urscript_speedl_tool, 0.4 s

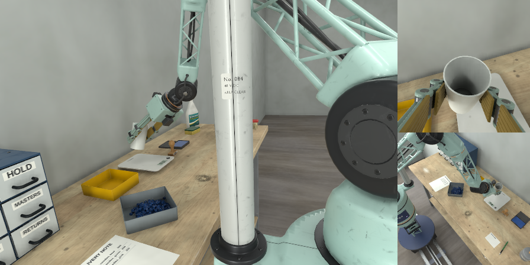R -292 308 1078, -71 64 30, 59 30 75, 61. Camera 1352, -2 27 96, 100 7 0

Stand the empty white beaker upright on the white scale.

speedl(in_tool([-0.001, 0.079, 0.089, -0.51, -0.10, -0.33]), a=5)
rq_move(181)
